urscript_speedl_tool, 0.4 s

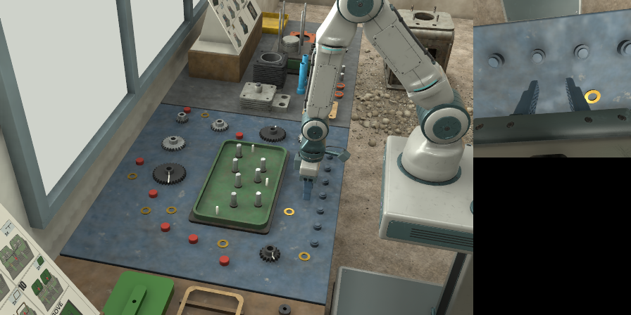R 210 1018 1211, 0 100 0, -24 0 -97, 41. Base. Camera 1039, 0 60 80, 100 -1 0

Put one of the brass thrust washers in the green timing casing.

speedl(in_tool([-0.067, 0.118, 0.003, 0.00, 0.00, 0.00]), a=5)
rq_move(160)
set_base([0.000, 0.000, 0.000])
